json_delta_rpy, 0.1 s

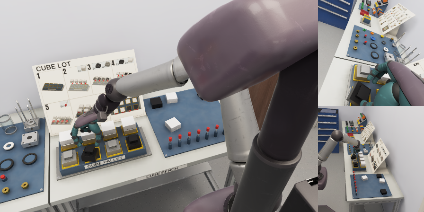R 453 405 919, -16 10 -98, 36 93 4, 46, tips 15 16 124, 24 77 125, 6 77 125, -10 40 66, -22 39 60. Base. Camera -199 336 1602, 72 -22 -65, -31 -95 -2

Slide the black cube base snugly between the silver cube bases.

{"arm": {"position": {"x": -0.6, "y": 0.3, "z": -6.6}}}
